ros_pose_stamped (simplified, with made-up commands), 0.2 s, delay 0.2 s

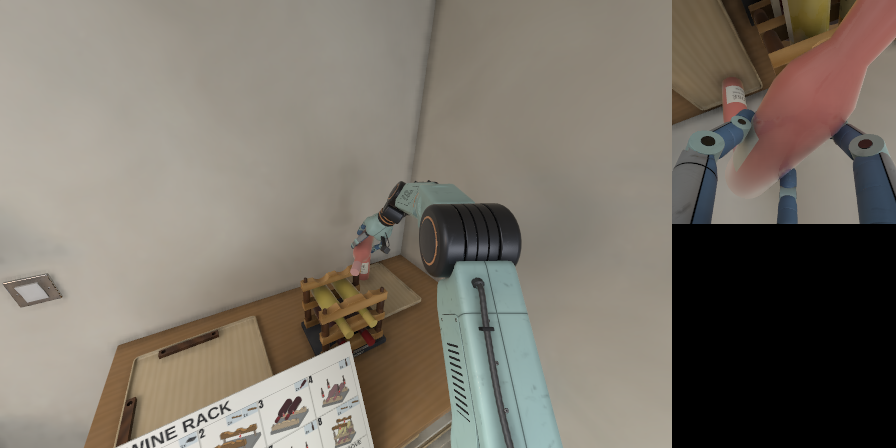R 666 -255 303, 55 13 -83, 58 65 49, 67, tips 0 -39 154, 29 25 152, -39 28 153. Base. Camera 51 168 743, 80 -41 -44, -45 -89 0
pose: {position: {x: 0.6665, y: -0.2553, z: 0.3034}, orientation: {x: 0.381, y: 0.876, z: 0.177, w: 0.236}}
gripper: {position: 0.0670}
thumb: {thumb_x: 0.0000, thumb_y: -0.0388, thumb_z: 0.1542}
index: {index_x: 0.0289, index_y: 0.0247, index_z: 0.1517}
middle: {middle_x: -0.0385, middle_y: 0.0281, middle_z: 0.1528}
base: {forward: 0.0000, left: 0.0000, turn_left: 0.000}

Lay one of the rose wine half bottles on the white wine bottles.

pose: {position: {x: 0.6509, y: -0.2258, z: 0.3183}, orientation: {x: 0.220, y: 0.949, z: 0.088, w: 0.207}}
gripper: {position: 0.0523}
thumb: {thumb_x: 0.0000, thumb_y: -0.0095, thumb_z: 0.1473}
index: {index_x: 0.0180, index_y: 0.0071, index_z: 0.1482}
middle: {middle_x: -0.0286, middle_y: 0.0139, middle_z: 0.1507}
base: {forward: 0.0000, left: 0.0001, turn_left: 0.000}
